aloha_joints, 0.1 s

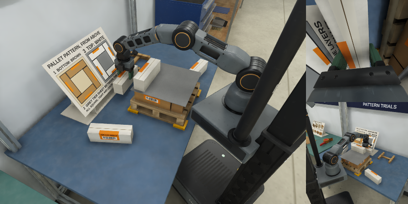R joints -29 63 52 0 65 88, 597 299 118, 0 0 -100, -85 -52 0, 57. Torso joints 524. Base. Camera -220 715 791, 57 -43 -70, -60 -80 0
[-0.507, 1.099, 0.914, 0.000, 1.129, 1.533, 0.60, 0.524, 0.000, 0.000, 0.000]

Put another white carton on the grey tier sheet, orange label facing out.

[-0.511, 1.010, 0.918, 0.000, 1.215, 1.409, 0.50, 0.524, 0.000, 0.000, 0.000]
